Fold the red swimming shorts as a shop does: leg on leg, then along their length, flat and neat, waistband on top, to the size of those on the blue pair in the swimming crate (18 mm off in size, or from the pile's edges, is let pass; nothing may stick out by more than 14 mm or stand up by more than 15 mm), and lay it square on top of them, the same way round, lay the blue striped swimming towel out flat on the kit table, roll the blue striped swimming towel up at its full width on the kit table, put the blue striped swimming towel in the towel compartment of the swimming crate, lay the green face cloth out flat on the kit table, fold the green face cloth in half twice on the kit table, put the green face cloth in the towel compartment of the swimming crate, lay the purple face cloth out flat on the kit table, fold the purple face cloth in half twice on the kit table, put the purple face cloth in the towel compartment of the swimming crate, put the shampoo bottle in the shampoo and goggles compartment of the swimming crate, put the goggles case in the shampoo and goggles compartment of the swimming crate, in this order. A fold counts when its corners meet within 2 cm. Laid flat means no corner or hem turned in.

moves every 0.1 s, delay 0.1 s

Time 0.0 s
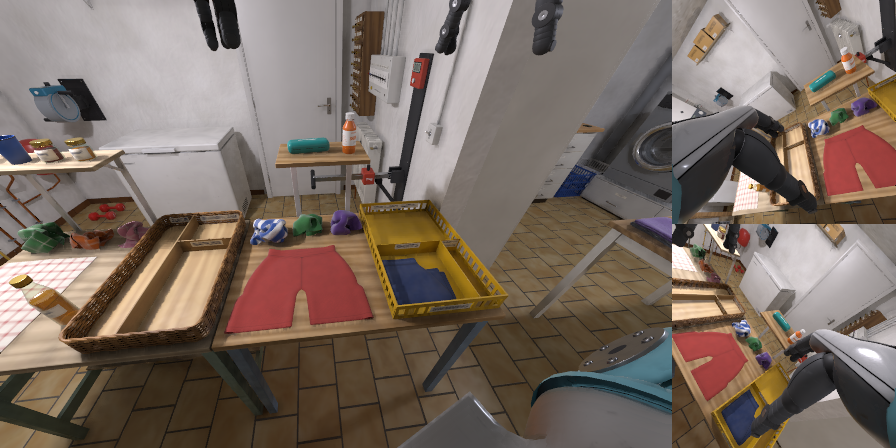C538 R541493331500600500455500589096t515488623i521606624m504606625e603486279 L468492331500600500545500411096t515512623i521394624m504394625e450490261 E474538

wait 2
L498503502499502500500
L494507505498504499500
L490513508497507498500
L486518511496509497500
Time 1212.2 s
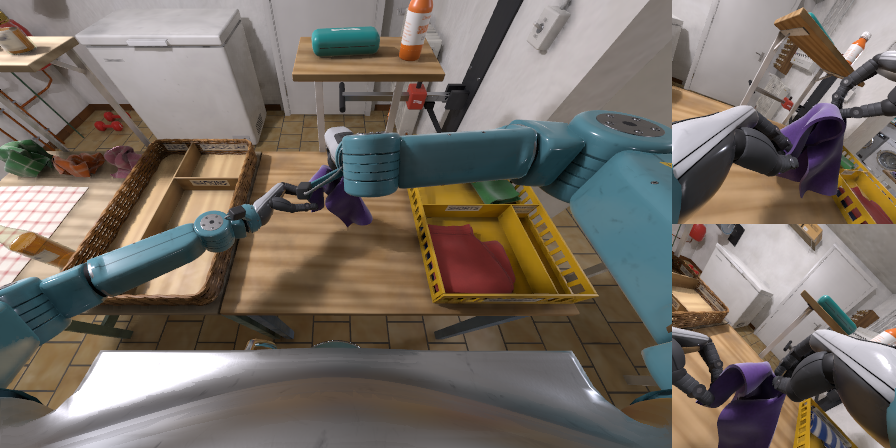C557 R498580341495595530483469594000t516543622i520559624m504559624e579543306 L484604337597525500500500400001t515463626i521446626m504448627e387577264 E500557

Lt500490497
Lt501484495i499509497m501506497
Lt501478492i498513495m501508496
hold
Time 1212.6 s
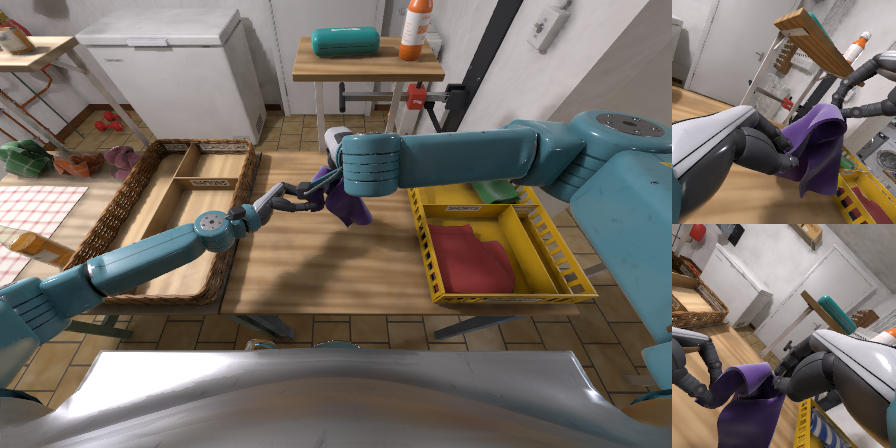C557 R498580341495595530483469594000t516543622i520559624m504559624e579543306 L484604337597525500500500400000t516463626i522448626m504450626e387577264 E500557

hold
hold
hold
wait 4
R500501500m501496499 L499497501500506503500
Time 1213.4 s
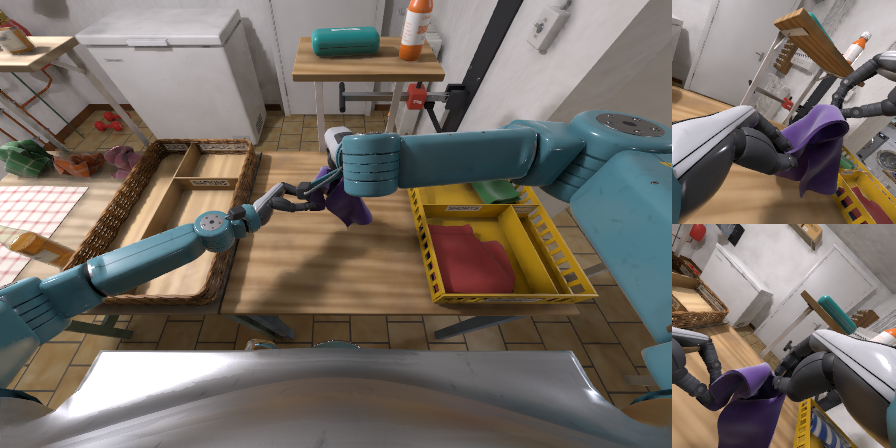C557 R498580341495595530483469594000t516543622i520559624m504559624e579543306 L484604337597525500500500400000t514462625i521449626m504450626e387577264 E500557

R501503500t500503499i500495499m501499500 L497494502500511507500
R501503501t500492502i501502500m500503501 L495492504500514510500
R501502500t499488502i501504501 L495492503500514510500
R502501500t499482502i501511501m500509501 L496491503500514510500e498470522
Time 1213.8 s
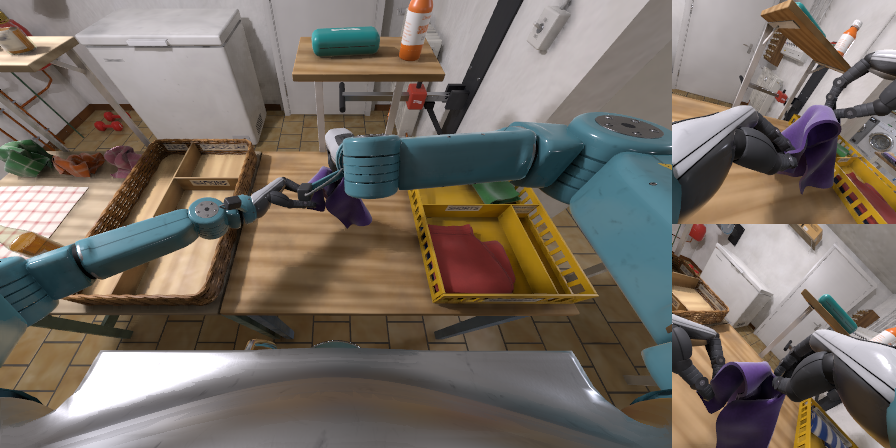C557 R499581341495595530483469594002t516541622i521558625m504560624e579543306 L483602337594533488487500401000t514462625i521449626m504450626e385569270 E500557

R503501500t500492501i500503501m500502501 L496491502500514510500e500472521
R506499500499500502500t500493500i500506500m500506500 L496490503502511510500
R509498499498500504500t500498500i500501500m500502500 L496490502503508511500
R513496499497500505500t500494500i500506500m500507500 L496488502504507511500
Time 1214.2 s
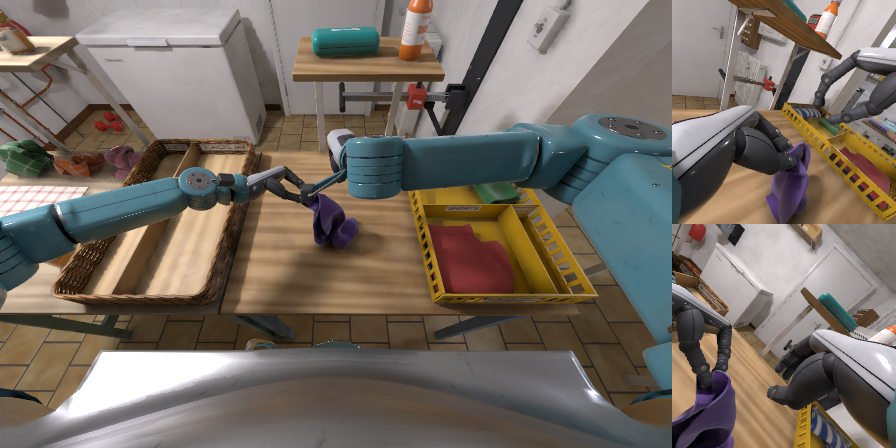C557 R500581341494595530483469594023t515528624i521566626m504565625e581544306 L481599337584546472469497405000t514461625i521449626m504450626e384558278 E500557

R516494499497499505500t500498500i500502500m500502500 L497488501505507511500
R519494499497499504500t500495500i500505500m500505500 L497488501505507511500
R520494499498500504500t500498500i500502500m500502500 L497488502504506511500
R520496499498500504500t500496500i500504500m500504500 L497487502504506512500
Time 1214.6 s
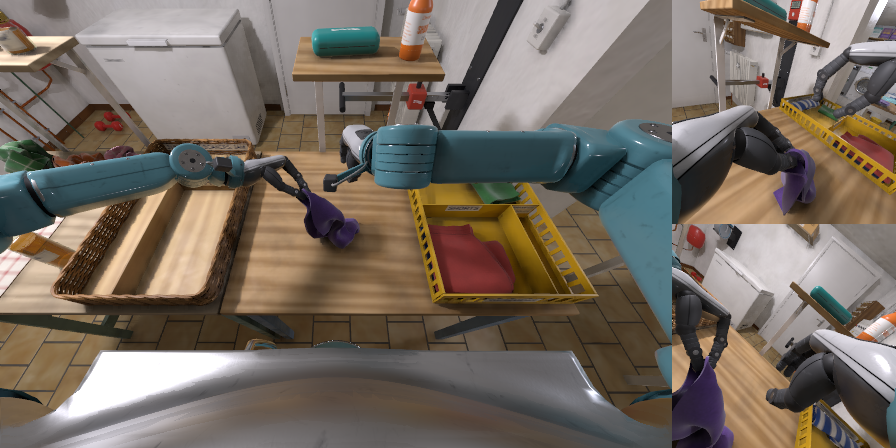C557 R506579341487596526485472595032t515523624i521570626m504571625e590543302 L479594338573560467460498408000t514461625i521449626m504450626e384547283 E500557

R519497498497500505500m500502500e524496487 L498487501504506511500
R518499498496500507500 L498486501505502509500
R517501498496500509500 L498485501505498508500e499471502
R518504497496500510500 L497482501504495507500e498468500
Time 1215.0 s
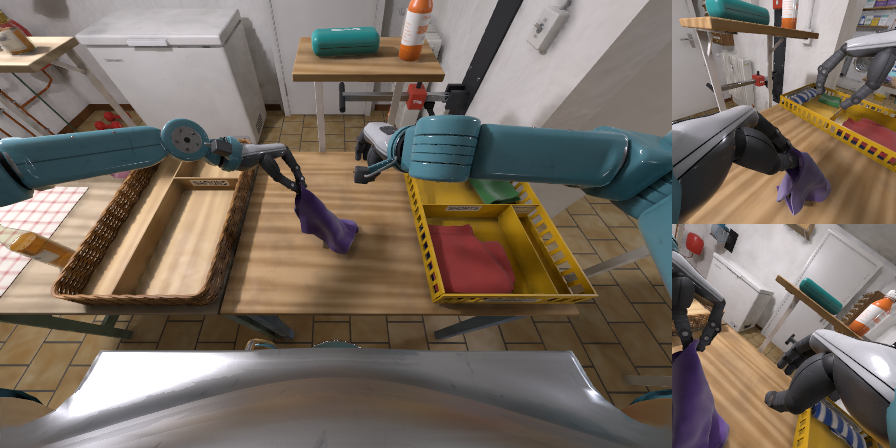C557 R514578340480595522487475596039t515520624i521574626m504574625e600543297 L477590338560573467455497411000t514461625i521449626m504450626e385538286 E500557

R518505497496500510500 L498481501504495507500e499469499
R518507496496500511500 L498480502504495507500e501473499
R518507496496500511500 L498479502504495507500e501475498
R518509496496500510500 L498479501504495506500e500476496
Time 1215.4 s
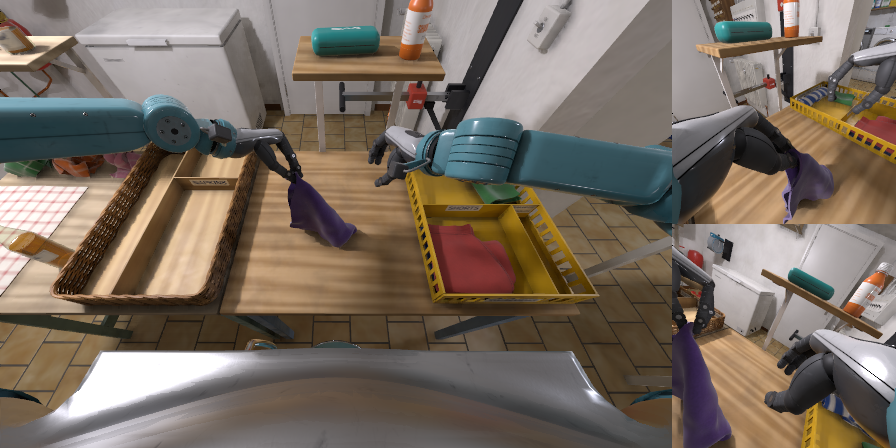C557 R521579339465592516490479597039t515520624i521574626m504574625e611545288 L476582339554581476462498408000t514461625i521449626m504450626e385525286 E500557

R518510496496500510500 L499479501505495506500
R517509496496500511500 L499479502505495507500
R516509496496501511500 L499481502504494507500
R514509496496501510500 L499481502504494507500
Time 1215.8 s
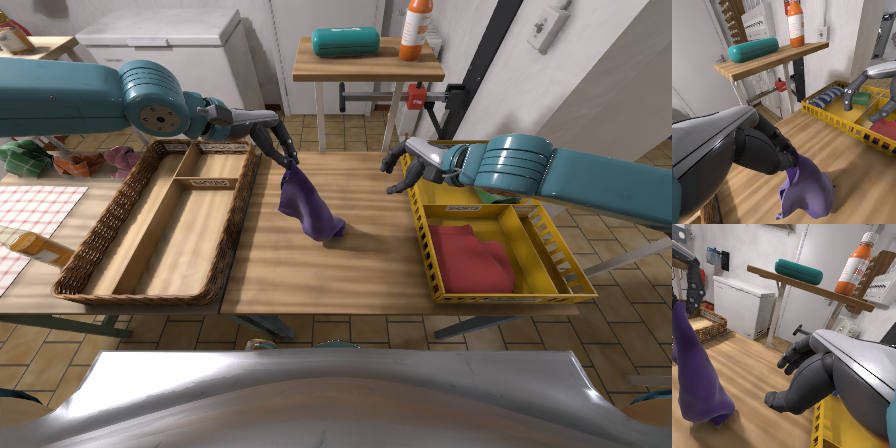C557 R528583337452587511493484598039t515520624i521574626m504574625e620546277 L475573340548587486469501405000t514461625i521449626m504450626e385516285 E500557

R513509496496500510500 L499483501504495507500
R511508497496500511500 L499485501504495507500
R510506498495500511500 L500488500504495507500
R507505499495500510500 L500492500505495506500
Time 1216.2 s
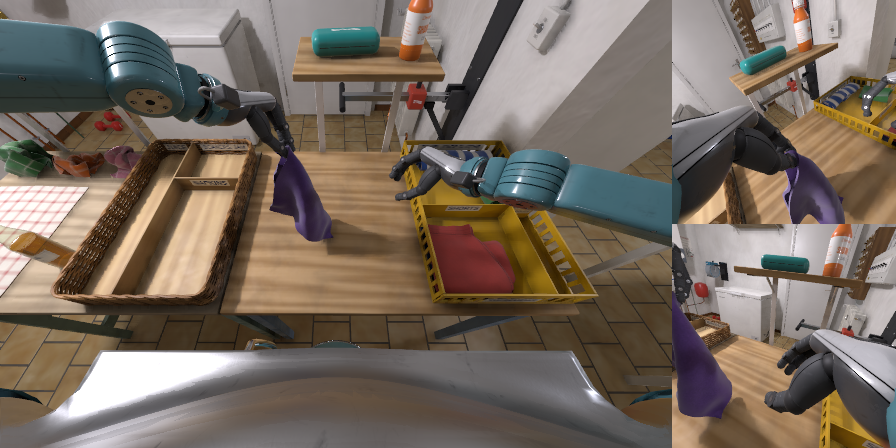C557 R533587335439579506496489599039t515520624i521574626m504574625e625546269 L474566341539592495477504403000t514461625i521449626m504450626e387510284 E500557

R505504499496500510500 L500495500504495506500
L500497500503497504500
hold
L500500500
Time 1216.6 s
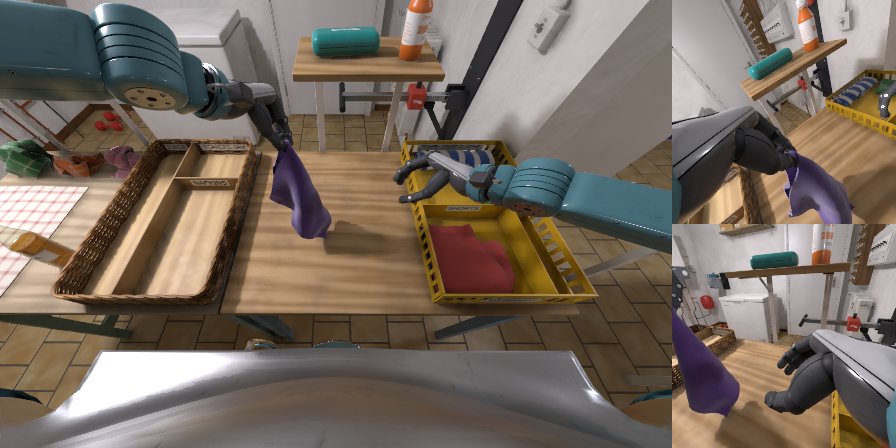C557 R535588334429571502497494600039t515520624i521574626m504574625e627546265 L474564342532595502483508402000t514461625i521449626m504450626e389507285 E500557

hold
hold
hold
hold
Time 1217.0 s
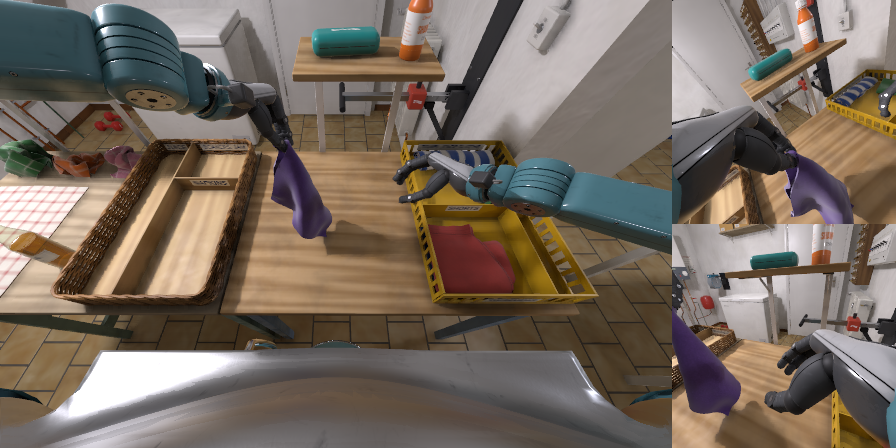C557 R535588334429571502497494600039t515520624i521574626m504574625e627546265 L474564342532595503482509402000t514461625i521449626m504450626e389507285 E500557

hold
hold
hold
hold
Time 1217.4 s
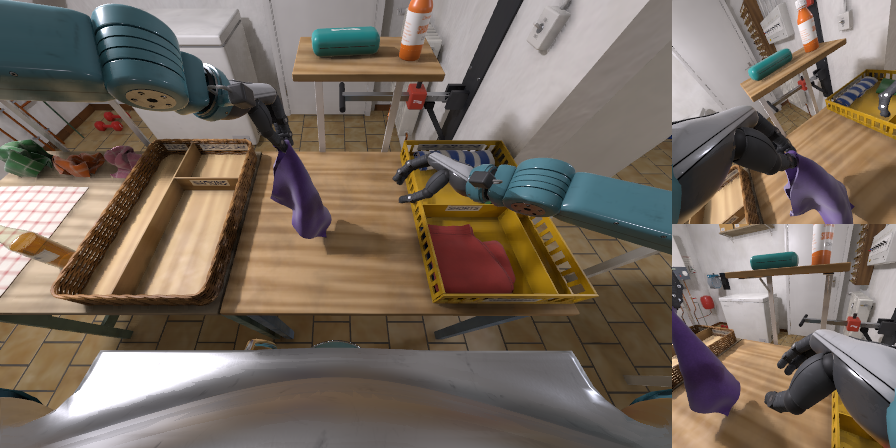C557 R535588334429571502497494600039t515520624i521574626m504574625e627546265 L474564342532595503482509402000t514461625i521449626m504450626e389507285 E500557

hold
hold
hold
hold
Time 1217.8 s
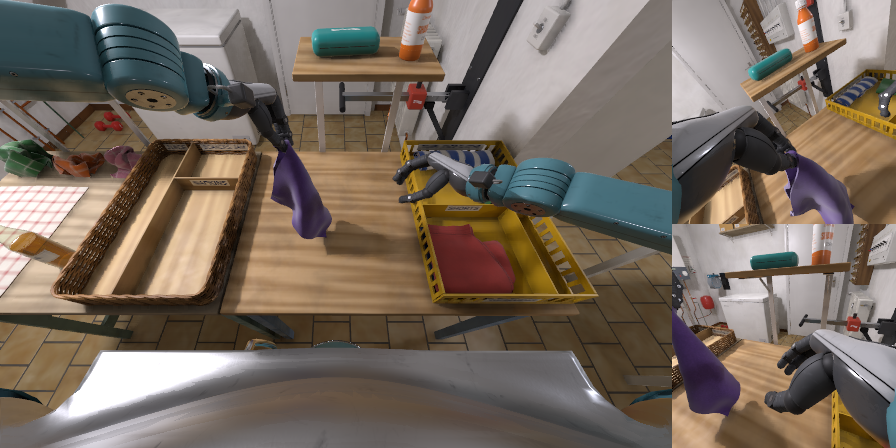C557 R535588334429571502497494600039t515520624i521574626m504574625e627546265 L474564342532595503482509402000t514461625i521449626m504450626e389507285 E500557

hold
L501494499500498503500
L501487499501496506500
L502484499501495508500e513480502
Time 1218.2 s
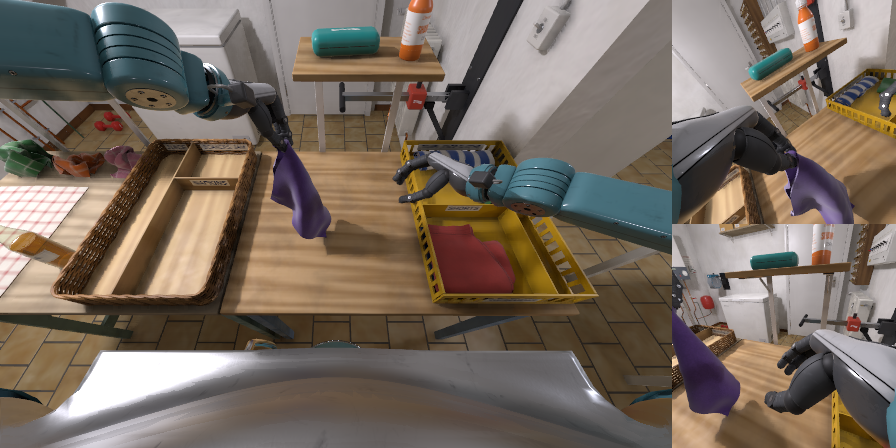C557 R535588334429571502497494600039t515520624i521574626m504574625e627546265 L474562341529596504484508402000t514461625i521449626m504450626e391505285 E500557

L502487498501495508500e515480502
L501490499501495508500
L501492499501495508500
L501494499500493508500
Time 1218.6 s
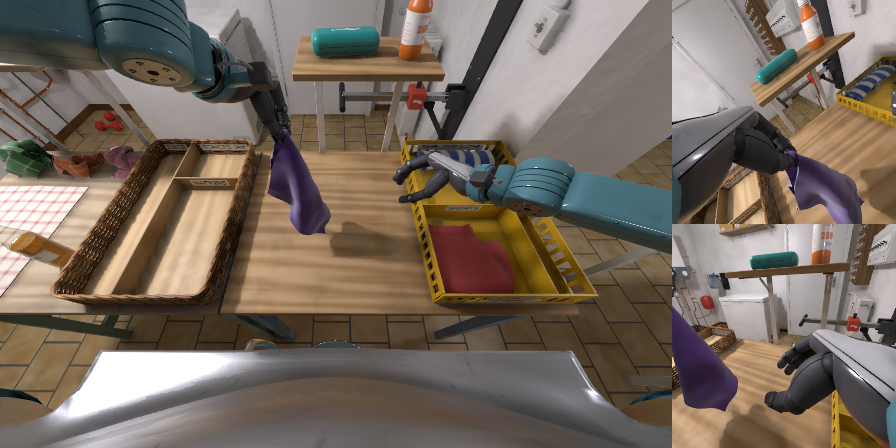C557 R535588334429571502497494600039t515520624i521574626m504574625e627546265 L474558341519598506490508401000t514461625i521449626m504450626e395499286 E500557

L502498498498490508500
L502499499498488508500
L501499500498488507500
L500499499498488507500
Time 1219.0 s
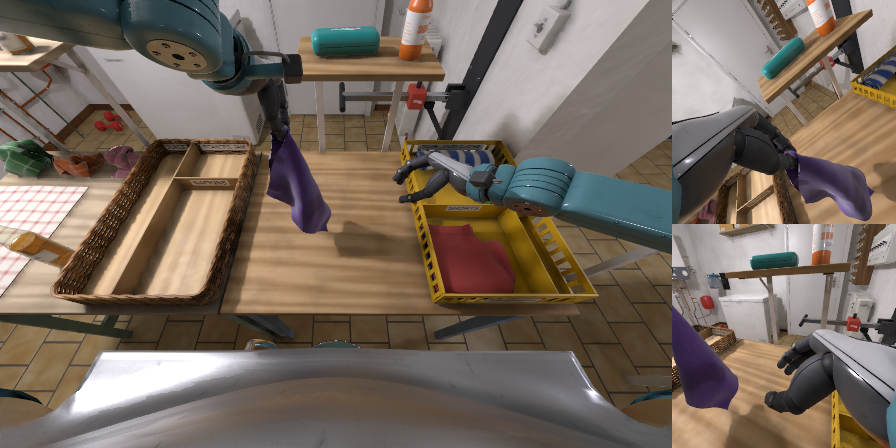C557 R535588334429571502497494600039t515520624i521574626m504574625e627546265 L474556341507600506502506400000t514461625i521449626m504450626e403493289 E500557

L500499499498488507500
L501499499498488508500
L501500499497488508500
L501500499497489507500e525492504
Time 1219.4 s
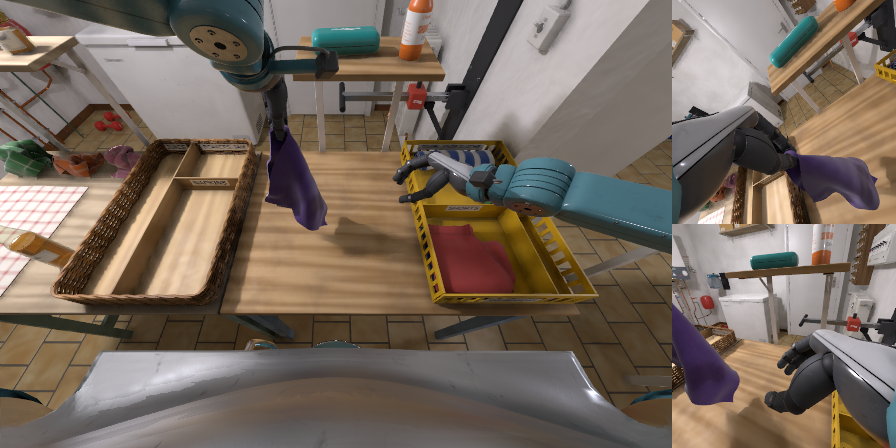C557 R535588334429571502497494600039t515520624i521574626m504574625e627546265 L474556340496600504519504402000t514461625i521449626m504450626e413490291 E500557

L500500499498489507500
L500499499498488508500
L500500499498488508500
L501500500498488507500
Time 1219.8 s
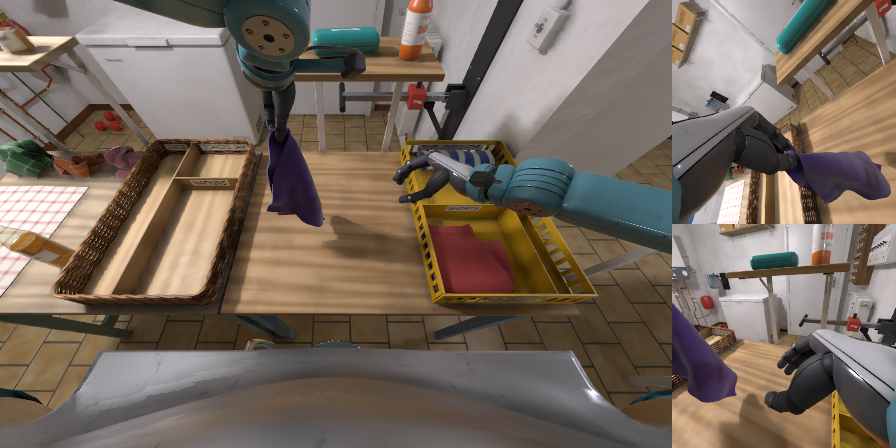C557 R535588334429571502497494600039t515520624i521574626m504574625e627546265 L473556340485599498535504407000t513461625i521449626m504450627e424487293 E500557

L500500500498488507500
L500500500498488507500
L501501500498489508500
L501501500498489508500
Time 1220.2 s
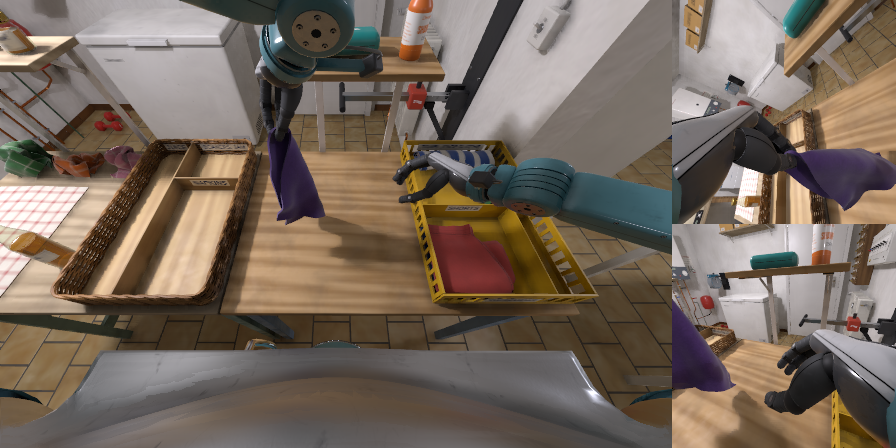C557 R535588334429571502497494600039t515520624i521574626m504574625e627546265 L473556339476597491551505414000t513461625i521449626m504450627e433488295 E500557

L501500500498489507500
L500500501499493504500
hold
hold
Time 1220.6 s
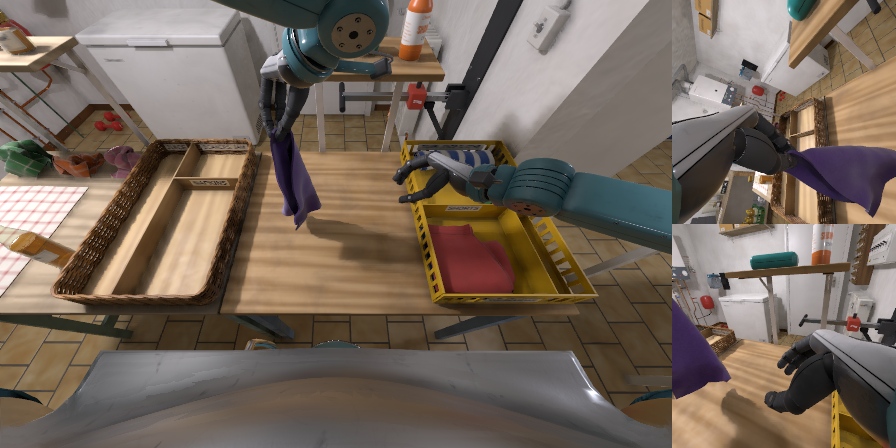C557 R535588334429571502497494600039t515520624i521574626m504574625e627546265 L473556339468594485562509422000t513461625i521449626m504450627e441489297 E500557

hold
hold
hold
hold
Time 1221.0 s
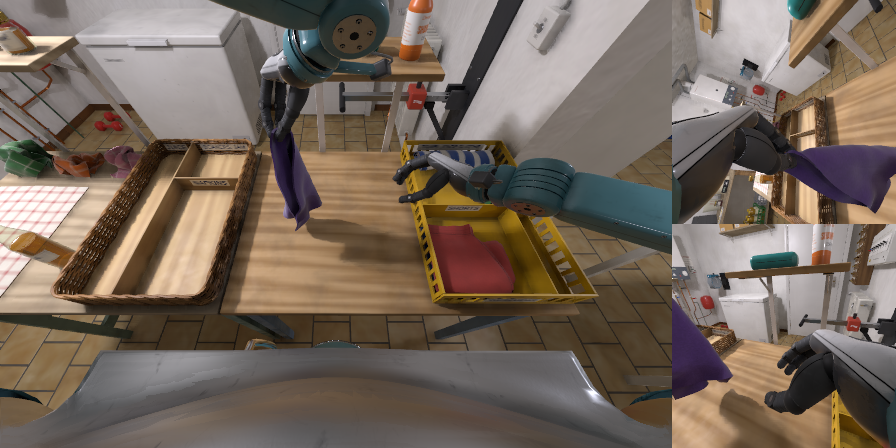C557 R535588334429571502497494600039t515520624i521574626m504574625e627546265 L473556339468594485562509422000t513461625i521449626m504450627e441490297 E500557

hold
hold
hold
hold
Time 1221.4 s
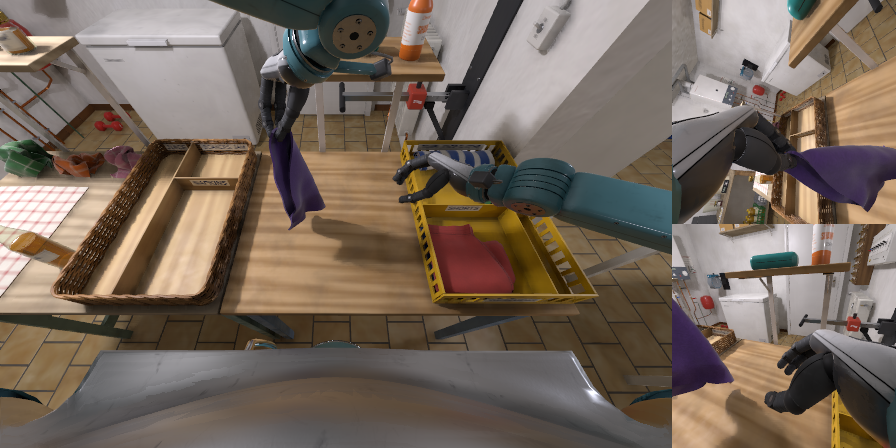C557 R535588334429571502497494600039t515520624i521574626m504574625e627546265 L473556339468594485562509422000t513461625i521449626m504450627e441490297 E500557

hold
hold
hold
hold
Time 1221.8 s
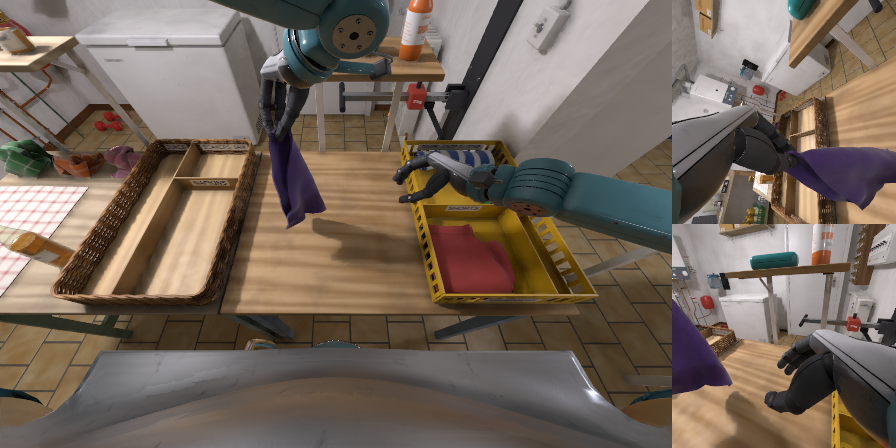C557 R535588334429571502497494600039t515520624i521574626m504574625e627546265 L473556339468594485562509422000t513461625i521449626m504450627e441489297 E500557

hold
hold
hold
hold
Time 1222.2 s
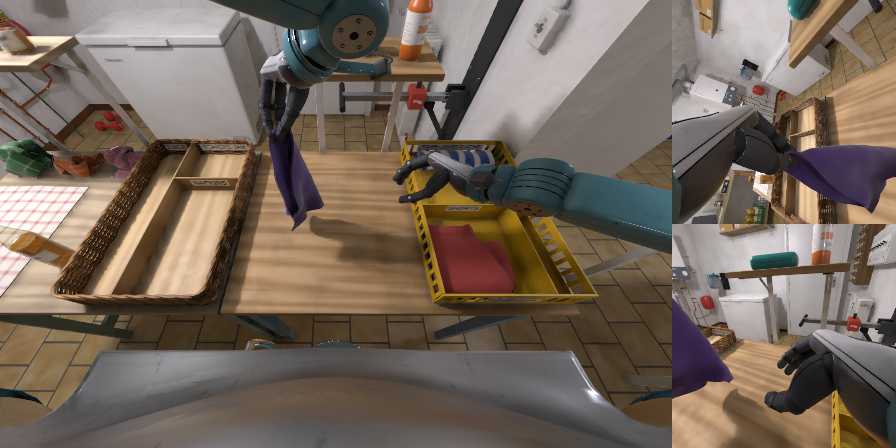C557 R535588334429571502497494600039t515520624i521574626m504574625e627546265 L473556339468594485562509422000t513461625i521449626m504450627e441490297 E500557

hold
hold
hold
hold
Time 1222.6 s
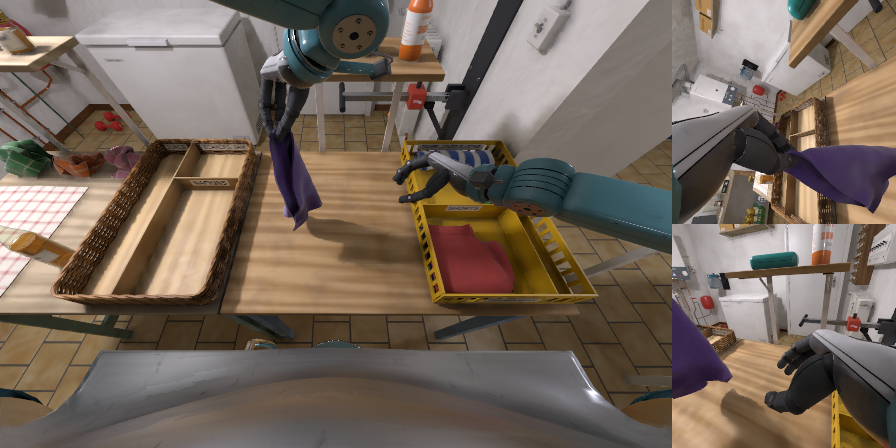C557 R535588334429571502497494600039t515520624i521574626m504574625e627546265 L473556339468594485562509422000t513461625i521449626m504450627e441490297 E500557

hold
hold
hold
hold
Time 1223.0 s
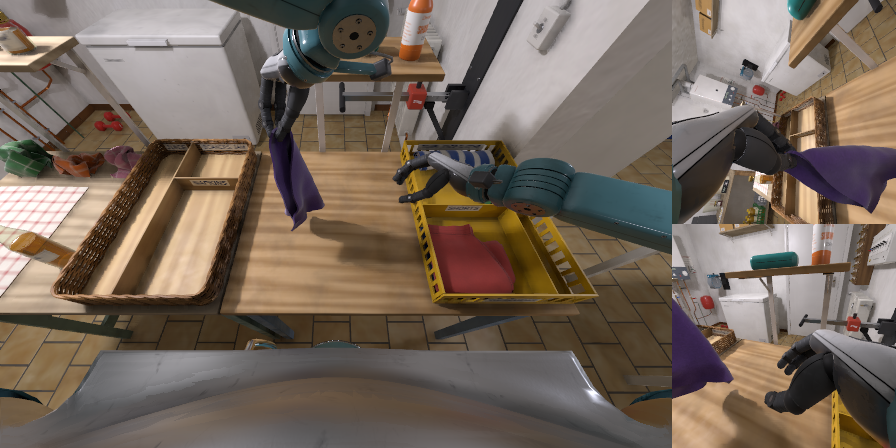C557 R535588334429571502497494600039t515520624i521574626m504574625e627546265 L473556339468594485562509422000t513461625i521449626m504450627e441490297 E500557

hold
hold
hold
hold
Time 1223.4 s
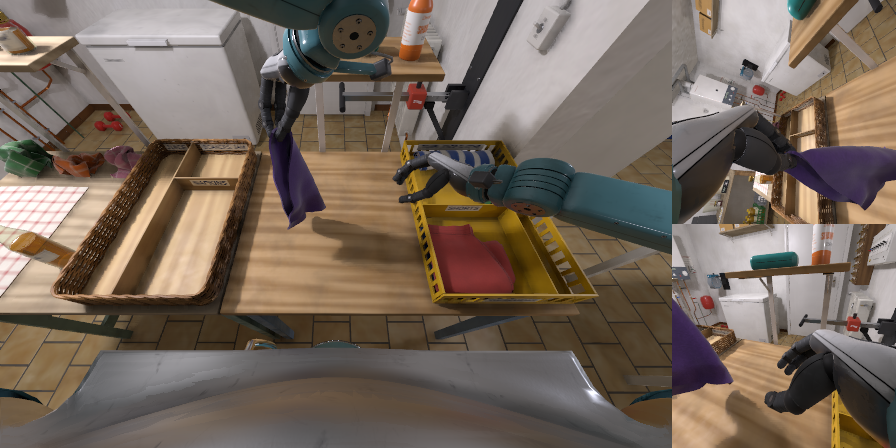C557 R535588334429571502497494600039t515520624i521574626m504574625e627546265 L473556339468594485562509422000t513461625i521449626m504450627e441490297 E500557

hold
hold
hold
hold
